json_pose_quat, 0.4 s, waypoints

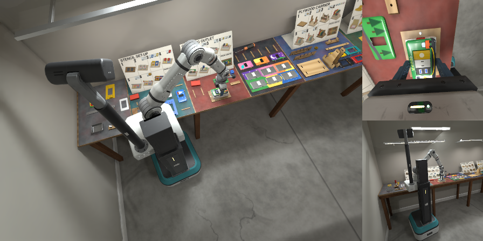R 135 -540 48, 0 0 -100, -99 14 0, 69. Base. Camera -535 -37 1226, 43 -10 -90, -40 -91 -9
{"arm": {"position": [0.135, -0.540, 0.048], "rotation": [0.002, 0.655, -0.756, 0.001], "gripper": 0.069}, "base": [0.000, 0.000, 0.000]}

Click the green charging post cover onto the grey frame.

{"arm": {"position": [0.135, -0.540, 0.050], "rotation": [0.002, 0.655, -0.756, 0.002], "gripper": 0.084}}
